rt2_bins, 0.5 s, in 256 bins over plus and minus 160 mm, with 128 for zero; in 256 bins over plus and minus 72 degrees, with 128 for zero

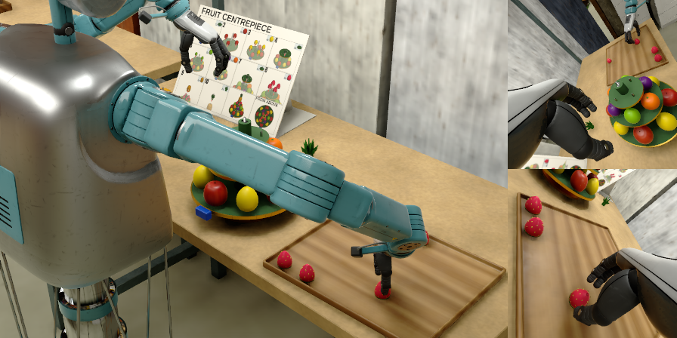R 367 -506 911, 0 -1 -100, 74 67 0, 45, tips 15 17 124, 21 77 125, 4 77 125. L 450 84 1173, 1 0 -100, -48 88 -1, 55, tips 15 -12 124, 21 -81 125, 4 -82 125. Base. Camera -697 -1176 1897, 62 60 -51, 69 -73 -2

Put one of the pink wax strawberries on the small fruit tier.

0 128 128 116 128 128 128 136 128 128 128 128 128 128 128 128 128 132 207 133 128 128 131 108 128 128 128 128 128 128 128 128 128 128 128 128
